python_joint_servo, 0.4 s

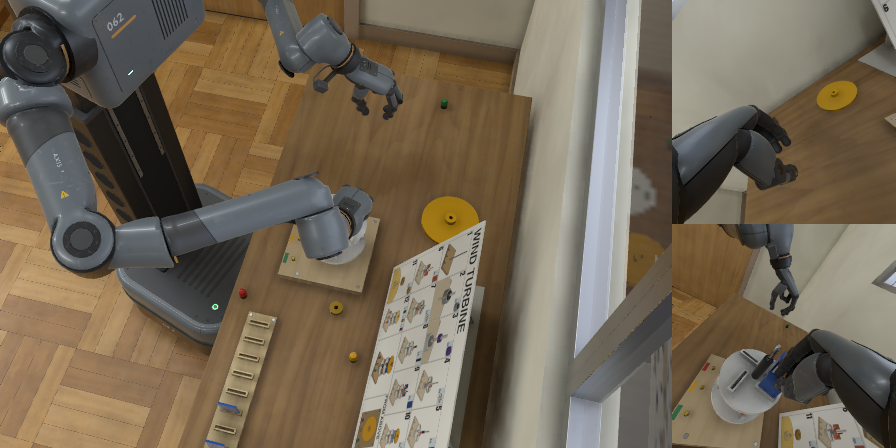R joints 55 46 -60 93 106 -59 -50, 537 -21 193, -9 11 -99, -7 99 12, 0, tips 17 40 123, 24 55 124, 6 53 124, -14 43 57. L joints -13 40 -28 132 -8 -83 68, 434 262 155, 3 1 -100, -89 -46 -3, 28, tips 16 -24 124, 26 -69 124, 6 -69 124, -13 -40 66. Torso joints 757. Base. Camera 904 -566 1337, -29 40 -87, 84 55 -2
right.servo_j([0.965, 0.796, -1.040, 1.616, 1.845, -1.037, -0.866])
right.gripper.move(0.000)
right.move_thumb(0.017, 0.040, 0.123)
right.move_index(0.024, 0.055, 0.124)
right.move_middle(0.006, 0.053, 0.124)
right.move_ring(-0.014, 0.043, 0.057)
left.servo_j([-0.223, 0.698, -0.488, 2.296, -0.146, -1.442, 1.191])
left.gripper.move(0.028)
left.move_thumb(0.016, -0.024, 0.124)
left.move_index(0.026, -0.069, 0.124)
left.move_middle(0.006, -0.069, 0.124)
left.move_ring(-0.013, -0.040, 0.066)
torso.move(0.757)
base.move(0.000, 0.000, 0.000)

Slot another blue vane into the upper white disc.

right.servo_j([1.061, 0.598, -1.019, 1.321, 1.945, -1.342, -1.216])
right.move_thumb(0.021, 0.063, 0.113)
right.move_index(0.023, 0.040, 0.118)
right.move_middle(0.006, 0.041, 0.118)
right.move_ring(-0.013, 0.043, 0.056)
left.servo_j([-0.223, 0.698, -0.488, 2.297, -0.146, -1.442, 1.191])
left.gripper.move(0.029)
left.move_thumb(0.016, -0.025, 0.124)
left.move_index(0.026, -0.070, 0.124)
